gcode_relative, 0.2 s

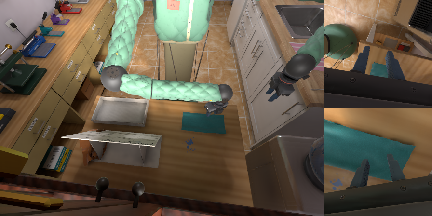R 559 223 82, -4 -2 -100, -45 89 0, 38. L 507 494 214, -2 0 -100, 100 3 -2, 35. Base. Camera 1025 19 868, -52 -10 -85, -11 99 -5

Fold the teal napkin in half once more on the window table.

T1 G91 G1 X8.0 Y24.3 Z-9.4 A-0.8 B-1.2 C-7.9 S38.2
T2 G91 G1 X-0.3 Y13.9 Z10.2 A0.1 B-0.3 C0.2 S34.8
